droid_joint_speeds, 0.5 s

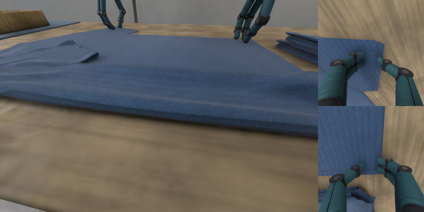R joints 102 32 -55 60 73 -98 34, 626 -70 18, 0 0 -100, 98 22 0, 25, tips 0 -22 145, 12 21 147, -12 21 147. L joints 90 61 -45 49 -106 96 -14, 640 428 18, 0 0 -100, 94 -33 0, 26, tips 0 22 145, 12 -21 147, -12 -21 146. Torso joints 387. Base. Head 22 45. Camera 170 30 94, 66 27 -71, 37 -93 0

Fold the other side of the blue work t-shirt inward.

[-0.03, 0.04, 0.01, 0.10, 0.01, -0.02, 0.05, 0.93, 0.000, 0.009, 0.001, 0.000, -0.011, 0.000, 0.000, -0.011, 0.000, -0.02, 0.02, 0.00, 0.04, 0.01, 0.04, 0.03, 0.91, 0.000, -0.008, 0.000, 0.000, 0.012, 0.000, 0.000, 0.009, 0.000, 0.000, 0.000, 0.000, 0.000, 0.00, 0.00]
